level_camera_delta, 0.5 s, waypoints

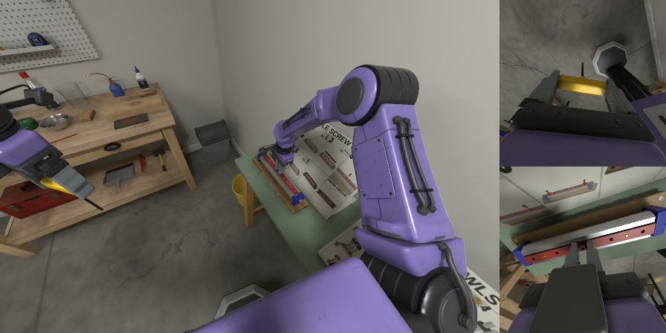R 135 598 493, 1 100 0, 39 0 -92, 18. L -360 277 188, 0 100 0, 97 0 -26, 83. Base. Camera 689, 0 76 65, 100 0 0

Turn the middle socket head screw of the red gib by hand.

R499500500500355500500 L500500500500500500490 B500500500
